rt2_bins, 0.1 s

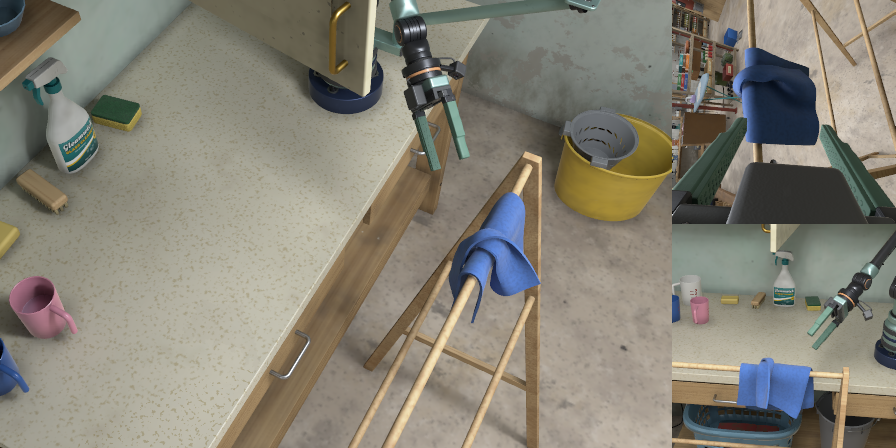R 328 363 275, 57 63 -54, -17 -55 -82, 80. Camera 1220 590 1290, -53 -26 -80, -47 88 2

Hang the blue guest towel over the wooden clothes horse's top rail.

1 128 128 128 128 128 128 0
